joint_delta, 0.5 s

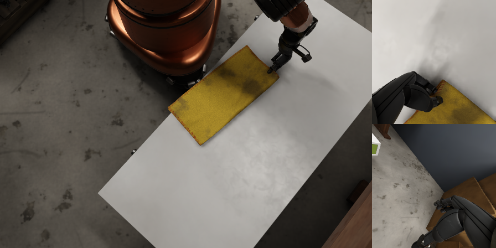R joints -9 47 -19 134 4 -37 -10, 427 -168 709, -1 0 -100, 100 0 -1, 81, tips 13 -10 103, 18 89 104, 3 90 105, -11 90 102. L joints 75 77 -35 90 102 46 -4, 36 528 476, 79 -11 -61, 60 -9 79, 0, tips 11 -31 104, 14 -46 104, 5 -37 58, -8 -34 53. Torso joints 14. Camera 595 685 1678, -18 -20 -96, -66 75 -3

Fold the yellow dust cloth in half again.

L541494487510485527468508t502506500i499492501m500500503r500500502
